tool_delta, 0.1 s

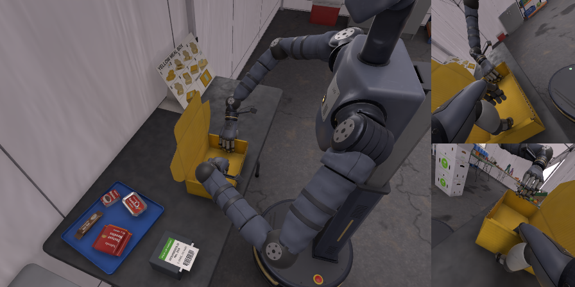R 55 982 866, 7 97 -24, -31 -20 -93, 6, tips 18 37 123, 21 56 125, 4 58 124, -12 58 121, -29 65 109. L 3 884 634, 3 99 10, -29 10 -95, 40, tips 15 -19 125, 21 -74 125, 4 -74 126, -13 -75 121, -28 -77 110. Base. Camera 1759, -2 73 68, 100 3 0

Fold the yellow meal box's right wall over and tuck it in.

R501492521501509503494t498511496i500494498m500499499r500500500l501499500 L492528496499508499500t500500500i500500500m500500500r500500500l500500500 B500500500
